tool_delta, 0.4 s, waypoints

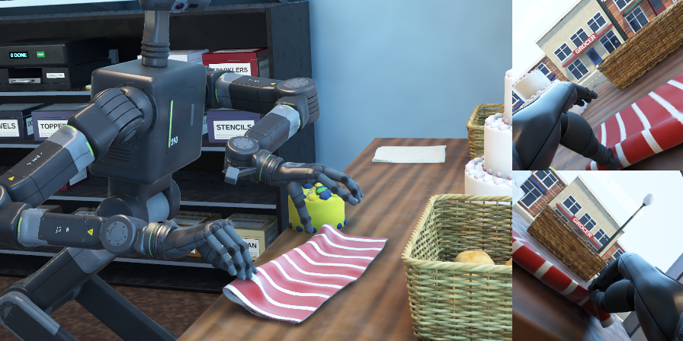R -43 462 1231, 67 65 -36, 64 -75 -14, 0, tips 15 42 124, 22 52 126, 3 49 126, -13 47 122, -27 49 109. L 119 447 1480, 52 82 -26, -73 58 37, 96, tips 15 13 123, 21 -105 124, 4 -107 125, -13 -107 122, -28 -104 102. Camera 1315, -1 23 97, 100 6 0

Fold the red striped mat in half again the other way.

R500500500500500500501t507545471i495471485m502486491r500500500l500500500 L505521467487501502500t500500500i500499500m500500500r500500500l500500500
